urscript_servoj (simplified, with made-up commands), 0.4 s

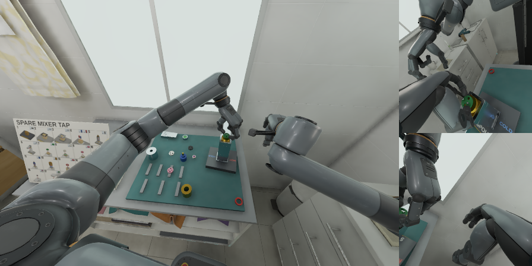R joints 44 60 -48 134 19 -89 77, 563 -137 243, 33 -4 -94, 94 -10 33, 65, tips 17 6 123, 27 87 125, 6 88 124, -13 41 67. L joints 65 31 -40 80 97 -94 -58, 574 11 192, 0 3 -100, 43 90 3, 12, tips 18 -26 108, 26 -64 110, 6 -45 63, -14 -43 56. Torso joints 637. Base. Head 15 43. Camera 131 21 598, 71 19 -68, 26 -97 0
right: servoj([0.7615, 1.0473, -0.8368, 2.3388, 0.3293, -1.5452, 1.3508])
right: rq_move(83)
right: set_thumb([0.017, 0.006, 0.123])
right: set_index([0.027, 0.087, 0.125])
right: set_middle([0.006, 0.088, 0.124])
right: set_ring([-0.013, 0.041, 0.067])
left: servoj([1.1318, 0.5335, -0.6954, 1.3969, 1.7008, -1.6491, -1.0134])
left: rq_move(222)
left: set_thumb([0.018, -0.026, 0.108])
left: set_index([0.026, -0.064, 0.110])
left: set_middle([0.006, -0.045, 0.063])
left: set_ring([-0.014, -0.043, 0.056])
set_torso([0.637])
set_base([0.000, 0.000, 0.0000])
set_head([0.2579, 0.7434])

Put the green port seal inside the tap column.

right: rq_move(82)
right: set_thumb([0.017, 0.006, 0.124])
right: set_ring([-0.013, 0.041, 0.066])
left: servoj([1.1178, 0.5296, -0.7031, 1.3948, 1.6904, -1.6382, -1.0244])
left: rq_move(255)
left: set_thumb([0.018, -0.033, 0.105])
left: set_index([0.025, -0.055, 0.105])
left: set_ring([-0.013, -0.043, 0.056])
set_base([0.000, 0.000, -0.0002])
